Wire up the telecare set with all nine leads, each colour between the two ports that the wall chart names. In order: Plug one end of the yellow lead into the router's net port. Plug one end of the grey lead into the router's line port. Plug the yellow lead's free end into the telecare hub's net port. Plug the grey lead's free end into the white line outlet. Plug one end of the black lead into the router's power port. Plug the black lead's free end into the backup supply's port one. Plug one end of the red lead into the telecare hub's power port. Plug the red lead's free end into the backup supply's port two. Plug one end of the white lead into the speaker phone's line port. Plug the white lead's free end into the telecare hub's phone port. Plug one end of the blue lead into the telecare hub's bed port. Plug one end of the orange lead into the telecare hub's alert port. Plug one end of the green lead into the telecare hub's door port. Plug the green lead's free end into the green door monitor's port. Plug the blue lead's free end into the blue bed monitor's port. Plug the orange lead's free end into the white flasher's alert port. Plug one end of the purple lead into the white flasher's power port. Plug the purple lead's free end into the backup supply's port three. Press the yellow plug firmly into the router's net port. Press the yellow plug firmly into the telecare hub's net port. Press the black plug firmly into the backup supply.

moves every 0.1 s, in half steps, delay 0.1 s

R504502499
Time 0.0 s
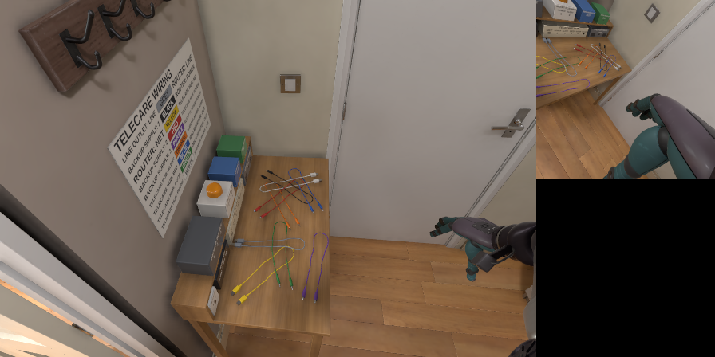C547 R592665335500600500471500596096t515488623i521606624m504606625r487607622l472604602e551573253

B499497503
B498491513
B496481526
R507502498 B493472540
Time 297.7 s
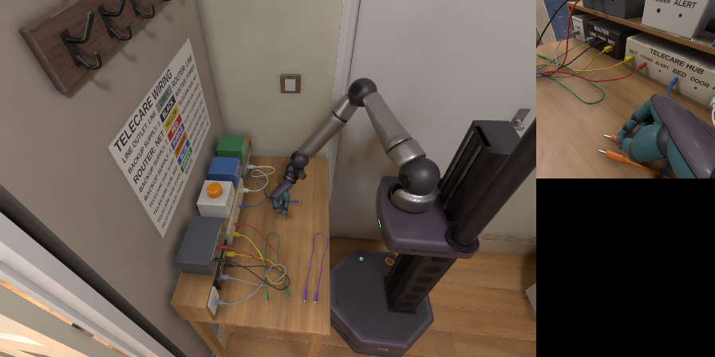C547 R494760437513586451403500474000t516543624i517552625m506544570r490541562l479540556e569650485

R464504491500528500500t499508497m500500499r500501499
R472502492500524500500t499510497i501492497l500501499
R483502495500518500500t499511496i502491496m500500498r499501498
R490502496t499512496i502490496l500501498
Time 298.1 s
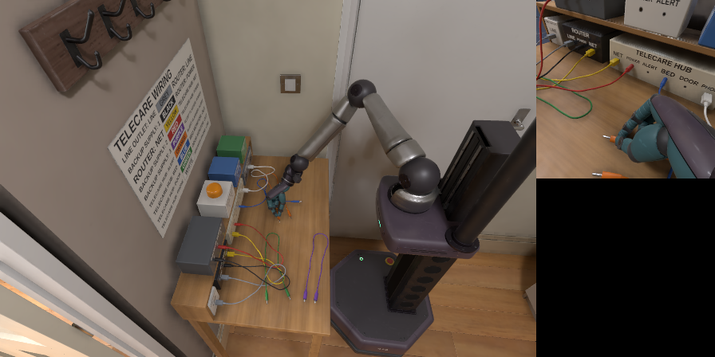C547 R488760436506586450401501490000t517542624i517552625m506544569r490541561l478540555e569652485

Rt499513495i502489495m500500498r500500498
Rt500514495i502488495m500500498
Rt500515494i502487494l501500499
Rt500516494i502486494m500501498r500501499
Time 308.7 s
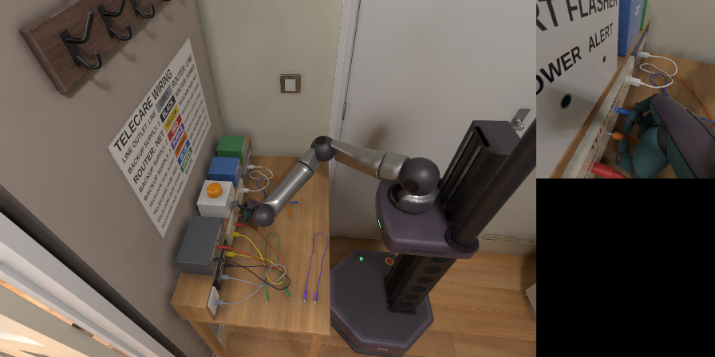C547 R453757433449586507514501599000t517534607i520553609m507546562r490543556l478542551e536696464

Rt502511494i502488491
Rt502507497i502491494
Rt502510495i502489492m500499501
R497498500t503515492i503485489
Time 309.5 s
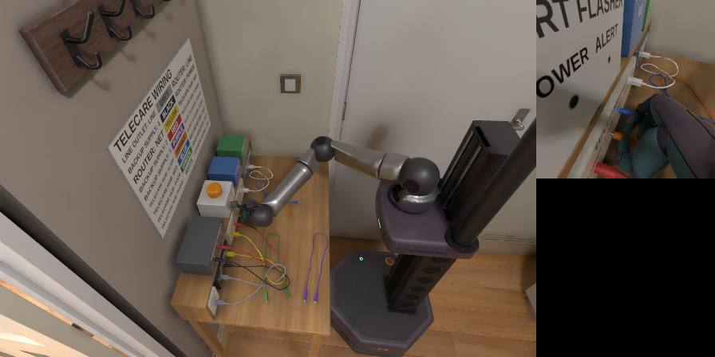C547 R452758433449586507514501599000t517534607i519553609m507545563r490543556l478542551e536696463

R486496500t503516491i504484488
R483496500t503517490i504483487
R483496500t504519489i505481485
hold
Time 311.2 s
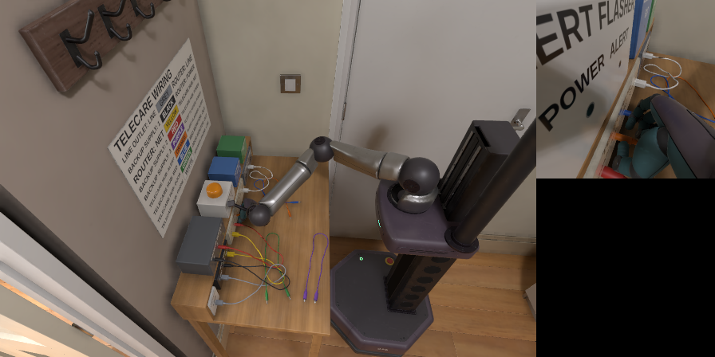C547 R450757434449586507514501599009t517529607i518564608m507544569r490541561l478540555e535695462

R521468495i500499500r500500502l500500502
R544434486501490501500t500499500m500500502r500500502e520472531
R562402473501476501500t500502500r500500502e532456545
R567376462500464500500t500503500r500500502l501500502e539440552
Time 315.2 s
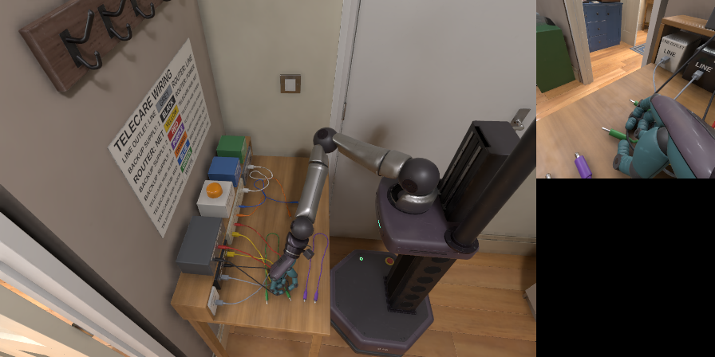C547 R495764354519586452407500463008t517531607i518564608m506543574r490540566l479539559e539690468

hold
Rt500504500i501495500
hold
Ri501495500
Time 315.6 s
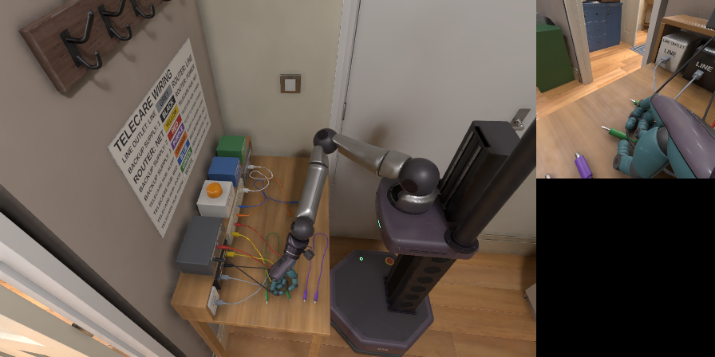C547 R495764354519586452407500463007t517531607i518564608m506543574r490540566l479539559e539691468

Rt500502499i500494499
R504502499i500494499
Rt500500499i500496498
Rt500504497i501493496m500500498r500501498l500500498
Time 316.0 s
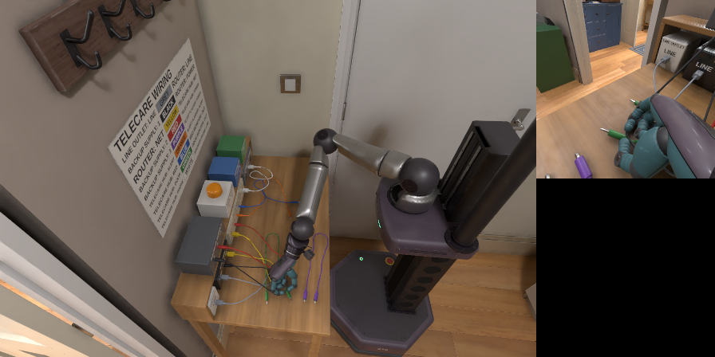C547 R495764354519586452407500463003t517534607i518561609m506543574r490540566l479539559e539691468

Rt501507496i502491495m500500497r500500497
Rm500500497r500500497l501500497
Rt501503499i501494497m500500497r500500497
Rt500500501i500497499m500500497r500500497l501500498
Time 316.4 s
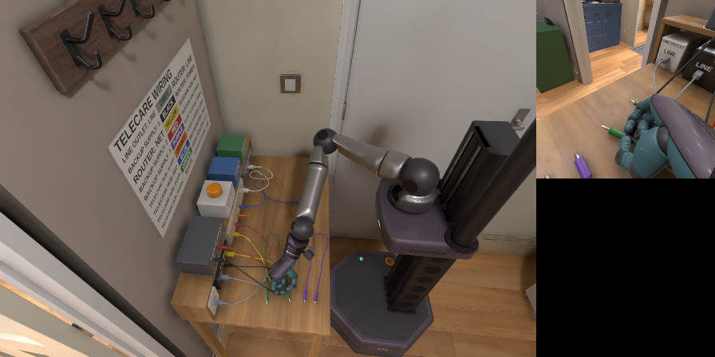C547 R495764354518586452407499463000t518537604i519558607m506543571r490540563l479539557e539691468

Rt500499501i500497499m500500497r500500497l500500498
Rt500501501i501496499m500500497r500501498
Rt500502500i501495498r500501498l500501498
Rt500503500i501494498m500501498r500501498
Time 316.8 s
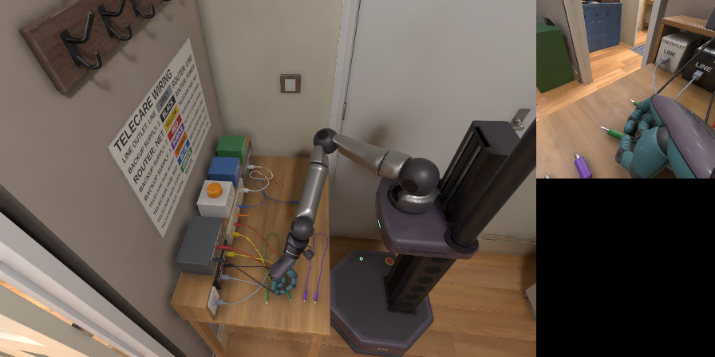C547 R495764354518586452407499463000t518538604i519557607m506543568r490540560l479540555e539691468

Rt500503499i501493497m500501498l500501498
Rt500503499i501493497m500501498r500501498
Rt500504499i501493497m500501498l500501498
Ri501493497r500501498
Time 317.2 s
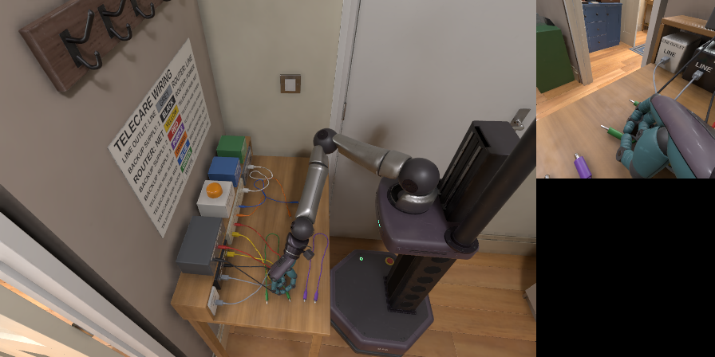C547 R495764354518586452407499463000t518540604i519556607m506544565r490541558l479541553e539691468

Rm500500498
R506502500t500502499i501495497m500499500r499500500l500500501
R503498503t500497502i500500499m500500502r500499502l501498502
R502490507t500492502i499506500m500500506r500499505l501498504e501484504
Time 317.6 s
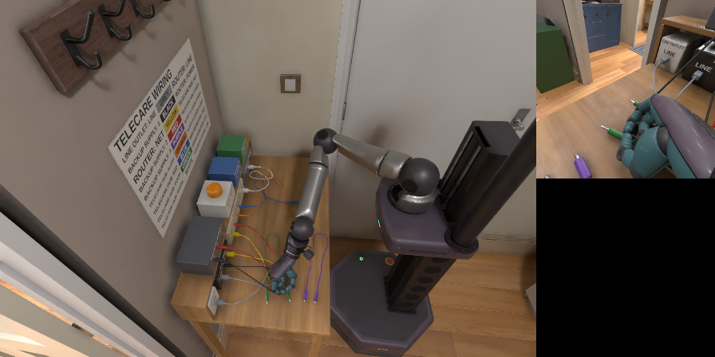C547 R495764354518586452407499463000t518541604i519555607m506545563r490542557l478542551e539691468

R500480514t500490502i499507500m500499509l501498507e503474506
R497472514t500492502i499507501r500499503l500499506
R499468510t500496501i500503501m500500505r500500502
R501474501t500499500i500501500m500500502r500500502
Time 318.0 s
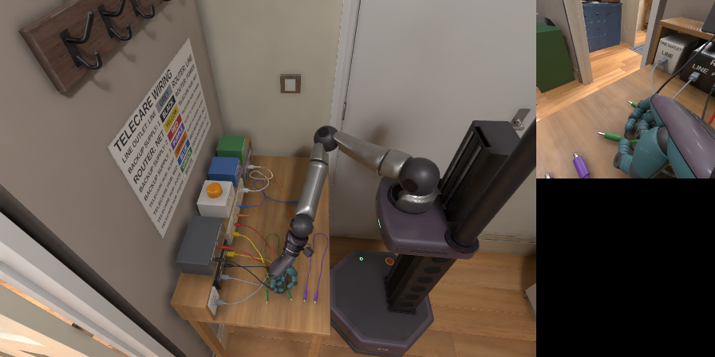C547 R495762355519586452407500463006t518531606i518562608m506543572r490541562l479539558e540687469

R503482500r500500502
Rm500500501r500500502
Rr500500502
Rr500500502
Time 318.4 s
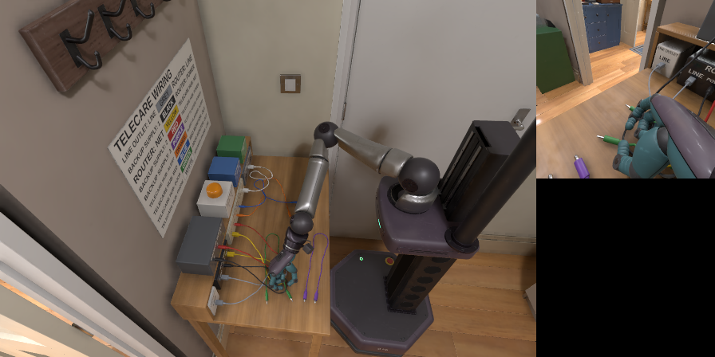C547 R495759356519586452407500463008t518530606i518563608m506544574r490541564l479539559e539684470

hold
R503498497501498501500
R504496490513494507500
R510498481521488510500
R512508476520490508500
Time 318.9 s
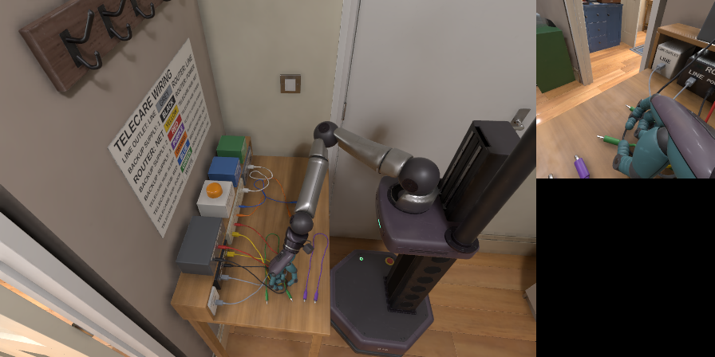C547 R495758355519587454407500462008t518530606i518563608m506544574r490541566l479539559e539683469

R515520476
R514530480
R510532484e496544490
R507526490e498536493
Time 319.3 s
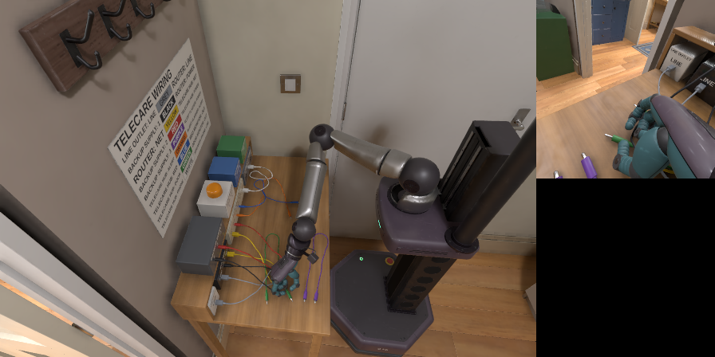C547 R497761352518591462409500458008t518530606i518563608m506544574r490541566l479539559e534683464

R504518496e500526494
R501508501e500508497
R499502507e501498501
R497500509e503494506
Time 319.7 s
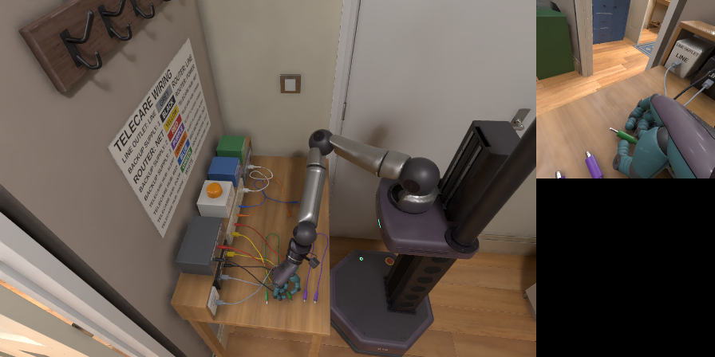C547 R497765350518591462409500458008t518530606i518563608m506544574r490541566l479539559e534688463

R499500510e503498503
hold
Rr499499500
R501498501
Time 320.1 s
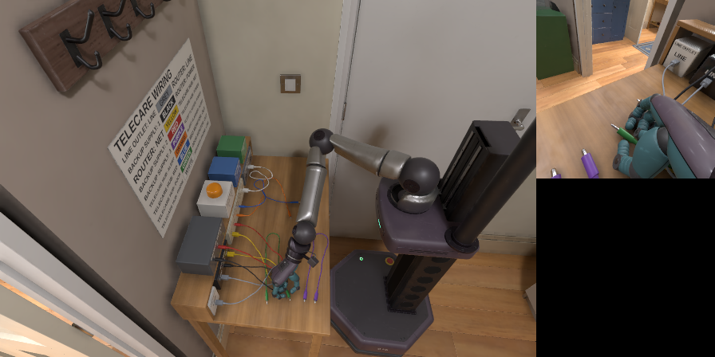C547 R497765352518591462409500458008t518530606i518563608m506544574r490541566l479539559e535687464

Rt500505500i501495500
hold
Ri500495500r501500500
Ri500495500
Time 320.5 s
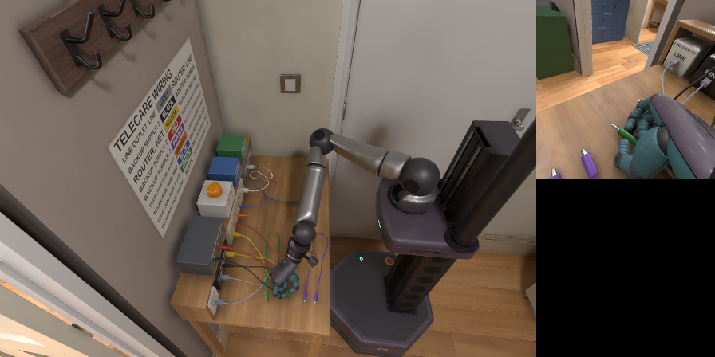C547 R497765352518591462409500458003t518534606i519560608m506544574r489540566l478539559e535687464

Ri500495500
Rt500498499i500499499
Rt500503498i501496497m500500498r500501499l500500499
Rt500507497i501493496m500500497r500500497l501500497
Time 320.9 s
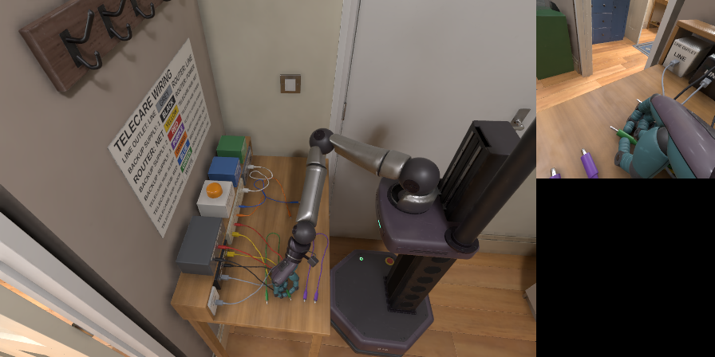C547 R497765352518591462409500458001t518534606i518556608m506544574r490540566l479539559e535687464

Rt501508497i502492497m500500497
Ri501493497m500500497r500500497l501501497
Rt501508497m500500497r500500497l501501497
Ri501493496m500500497
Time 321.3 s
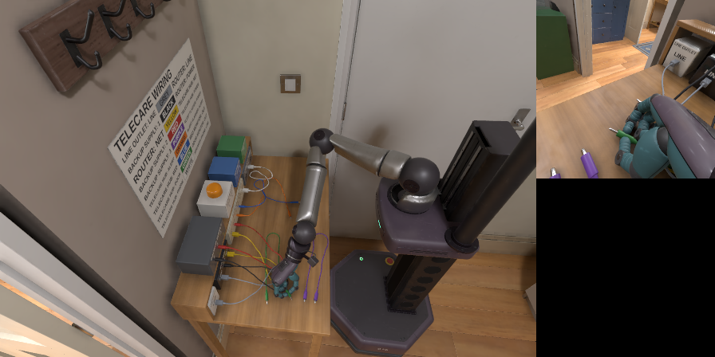C547 R497765352518591462409500458000t518535606i519554607m506544571r491540563l479539556e535687464

Rm500500497r500500497l500500498
hold
Rt501508496m500500497r499500497l500500498
hold
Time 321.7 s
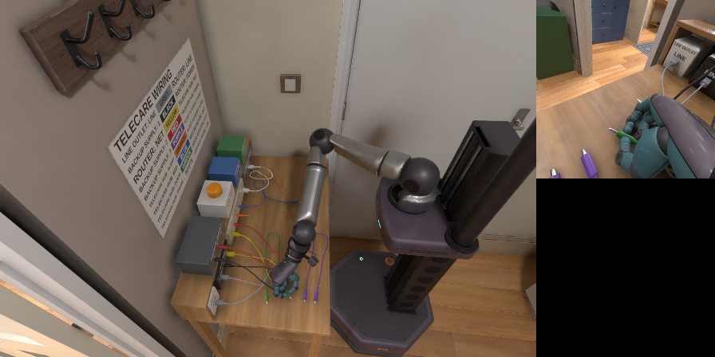C547 R497765352518591462409500458000t518536606i519555608m507544567r491540559l479540554e535687464

Rm500500497r500501498l500501498
R501498496500502500500
R501498487499508499500
R502498472496518499500i501492496m500501499r499501499l500501499
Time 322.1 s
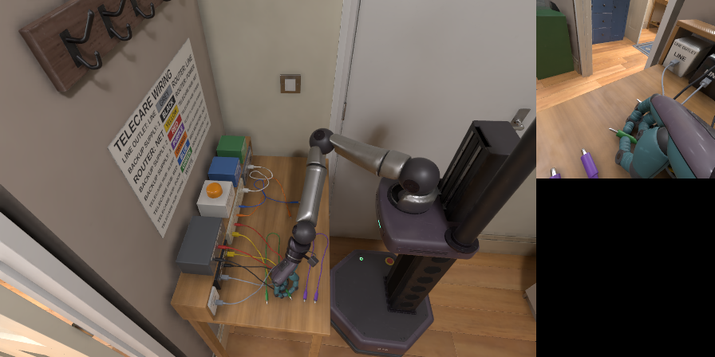C547 R497765352518591462409500458000t518536606i519555608m507544564r490541557l479541551e535687464

R502498458493530499500
R502498455491534497500e508600474
R501498459493530499500r500502499
R501500473494522500500t501507497i501494496r500501500l500500501
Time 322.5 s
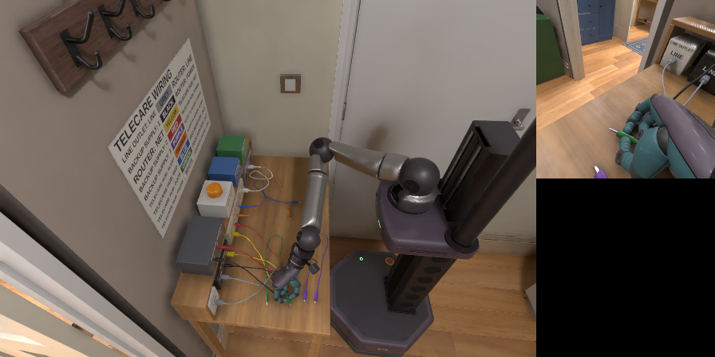C547 R496765346513589457404500471000t517536606i519555608m507545563r490541556l478541551e535698462

R501500484t500502499i500500498m500499505r500499502l501498502
Rt500497500i499506499m500499509r500498506l501498505
Rt500494502i499508500m500499506r500498509l501498507
Rt500494502i499507500m500500503r500499508l500499506
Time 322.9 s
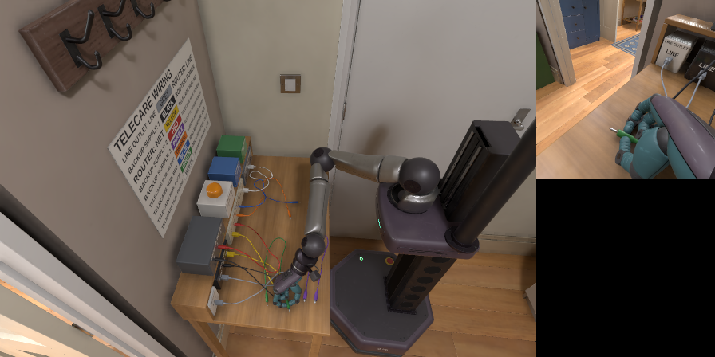C547 R496765342509588454402500480000t517536606i519557607m507544568r490541558l479540553e536706459

Rt500497500m500500502r500500505
Ri500501500
Rm500500503l500500501
hold
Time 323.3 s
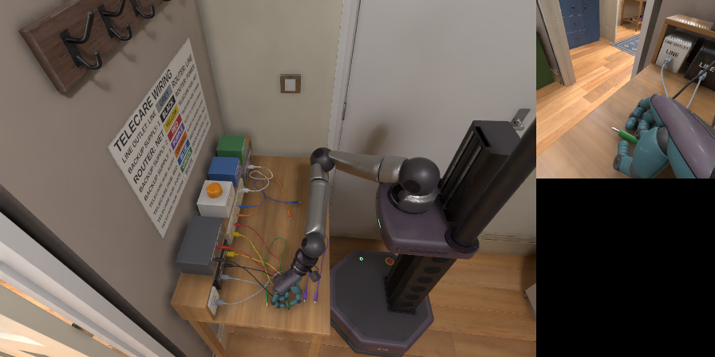C547 R496765342509588454402500480008t517531607i518564607m507543572r490540566l478539559e536706459

R503498500
hold
hold
hold
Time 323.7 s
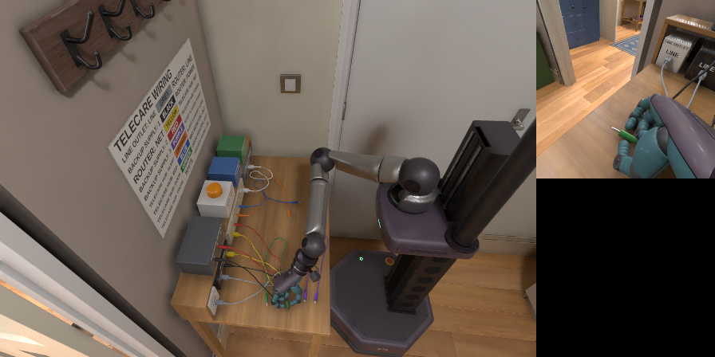C547 R496765342509588454402500480008t517531606i518564608m507543574r490540567l478539560e536706459

Rl501500500
hold
hold
hold
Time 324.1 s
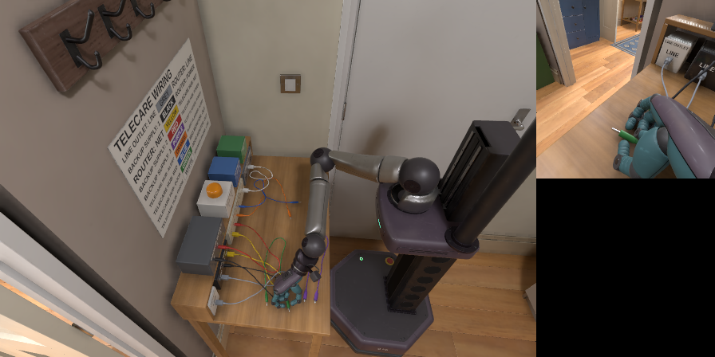C547 R496765342509588454402500480008t517531606i518564608m507543574r490540567l479539560e536706459

hold
hold
hold
hold
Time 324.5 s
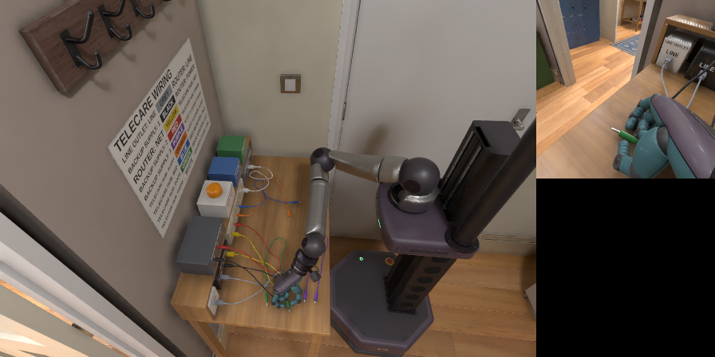C547 R496765342509588454402500480008t517531606i518564608m507543574r490540567l479539560e536706459

hold
hold
hold
hold
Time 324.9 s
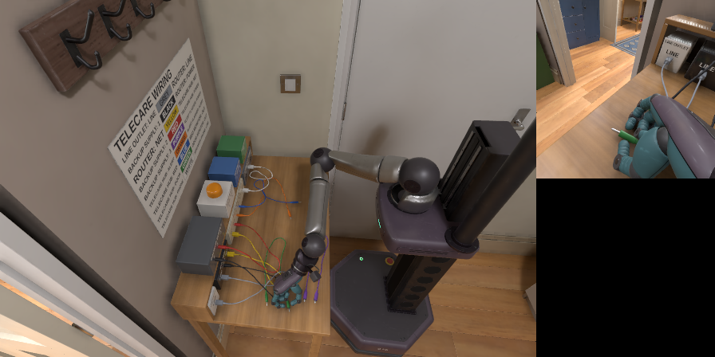C547 R496765342509588454402500480008t517531606i518564608m507543574r490540567l479539560e536706459

R500498508493512499500
R499498516489520497500t500505500i500495500e524526515
R499498516489520497500e521522515
Ri500495500
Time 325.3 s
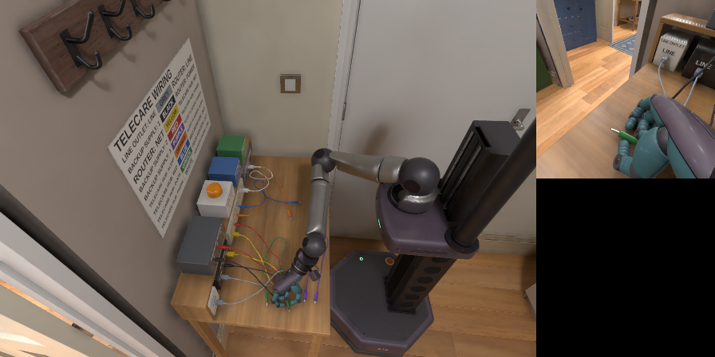C547 R496765343507587451401500485006t517531606i518563608m507543574r490540567l479539560e538708460

Ri500495500
Rt500501500i500495500
Rt500498500i500497500
Rt501501498i501497498r500500499
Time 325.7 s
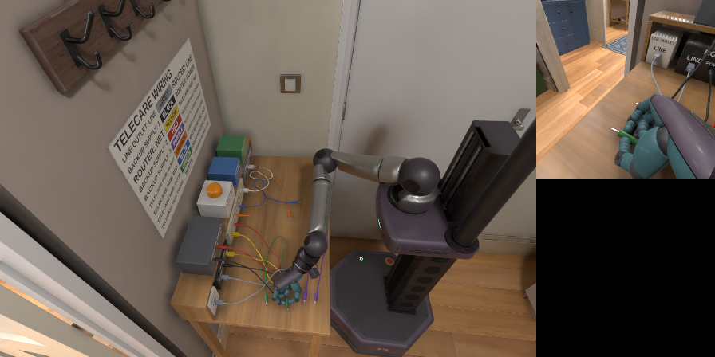C547 R496765344505586449401500490000t517535607i518557608m507543574r490540567l479539560e539709461

Rt501504498i501496498m500500498r500500497l500500498
Ri501496498m500500497l500500497
Rm500500497r500500497
Rt500505498i500495498m500500497r500500497l500501498
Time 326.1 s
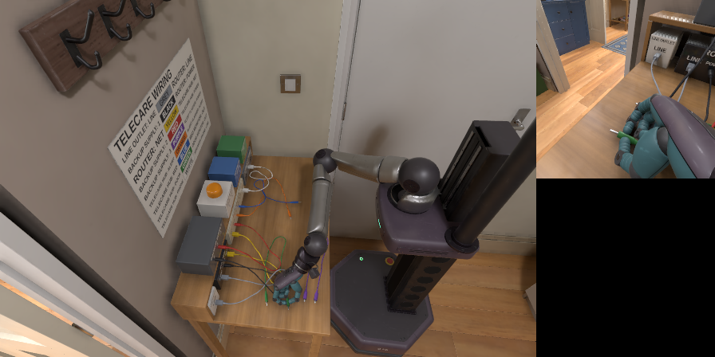C547 R496765344505586449401500490000t518535606i519555608m507543572r490540564l479539558e539709461

Rm500500497r500500497l501501498
Rt500506497i501494497m500500497r500500497l501501498
Ri501495497m500500497r500500497l500501498
Rt501504498i501496498m500500497l500500498
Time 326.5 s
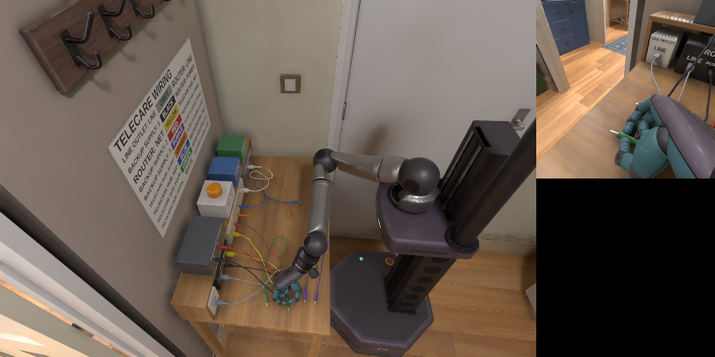C547 R496765344505586449401500490000t518535606i519555608m507544568r490540561l479540555e539709461

Rm500501498r500501498l500501498
R504490504t500506497i501495497m500501498
R507472510i501494497m500501498r500501498l500501498
R509440522r500501498e503458525
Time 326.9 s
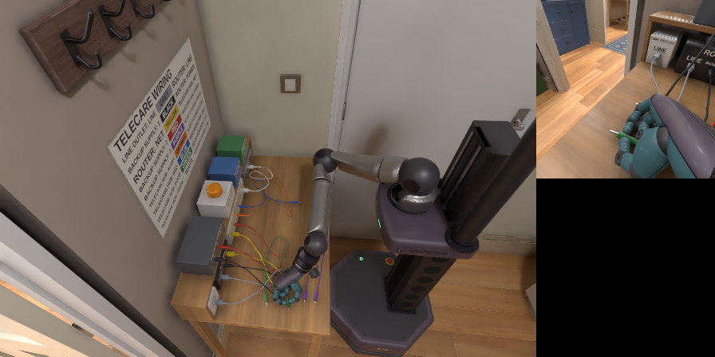C547 R496764344506586449401500490000t517535606i519555608m507544565r490541558l479541553e539709461

R511406535t501506497e506434537
R511384546497500500500m500500499r499501499e515414551
R509374551493498499500r499501499e527404559
R508384547491498497500t501508497i501493496e532412556
